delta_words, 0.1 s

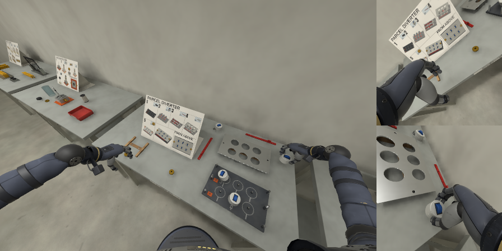R 566 643 373, 0 100 0, -24 0 97, 42, tips 16 17 124, 24 75 125, 6 74 125, -10 40 61, -21 40 55. L -315 556 297, 0 100 0, -53 0 -85, 62, tips 15 -8 124, 24 -85 125, 6 -85 125, -10 -40 66, -22 -39 59. Base. Camera 718, 0 71 70, 100 0 0

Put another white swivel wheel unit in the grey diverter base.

R left 27 up 24 near 19 cw 9 close 15t501525494i498486497m500486496r500500498l500500499 L right 0 open 1t500501500i500500500m500500500r500500500l500500500
